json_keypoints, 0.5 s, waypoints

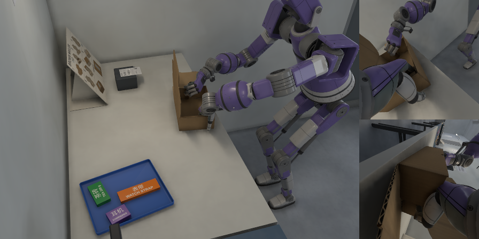R 613 -141 51, 90 -16 -40, 18 98 0, 0, tips 18 36 107, 20 50 108, 6 45 63, -10 43 56. L 562 107 21, 1 8 -100, 16 98 8, 29, tips 15 -27 124, 21 -74 126, 4 -67 125, -13 -68 122. Base. Camera 1015 1231 1063, -21 -74 -64, -96 27 0
{"right": {"points": [504.0, -121.4, 98.2, 610.8, -150.6, 50.7, 614.3, -130.9, 50.7], "thumb": [17.8, 36.4, 106.7], "index": [19.6, 50.1, 108.0], "middle": [6.5, 44.7, 63.1], "ring": [-10.1, 42.9, 55.7]}, "left": {"points": [561.1, 97.5, 140.6, 566.5, 131.5, 23.0, 558.4, 83.1, 19.0], "thumb": [14.6, -26.6, 123.9], "index": [20.9, -74.5, 125.8], "middle": [4.0, -67.2, 125.2], "ring": [-12.5, -67.9, 121.9]}, "base": [0.0, 0.0, 0.000]}

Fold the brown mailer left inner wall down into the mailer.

{"right": {"points": [502.1, -121.9, 84.4, 610.4, -150.8, 40.4, 613.8, -131.1, 40.4], "thumb": [19.2, 47.3, 100.8], "index": [21.3, 40.1, 101.2], "ring": [-10.1, 42.8, 56.1]}, "left": {"points": [571.8, 101.7, 208.3, 576.7, 130.8, 89.7, 569.1, 85.1, 87.2], "thumb": [14.8, -26.7, 123.9], "index": [20.9, -67.9, 125.2], "middle": [4.0, -67.2, 125.3], "ring": [-12.5, -67.8, 121.9]}}
